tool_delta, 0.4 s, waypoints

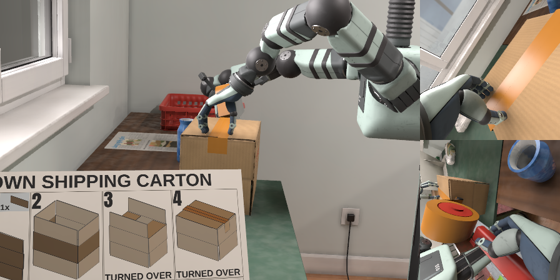R 96 328 1960, 64 -21 -74, -21 87 -43, 11, tips 24 28 103, 16 56 106, 3 49 104, -10 44 100. L 34 308 1520, 0 100 0, 98 0 -22, 48, tips 13 -10 105, 18 -70 105, 3 -69 105, -10 -71 102. Base. Camera 1274, 1 22 98, 100 -4 0

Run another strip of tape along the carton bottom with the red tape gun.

R496503500497484477489t487535479i500468483m501490494r500499500 L499501503500500501500t500501500i500500500m500499500r500500500 B500500500
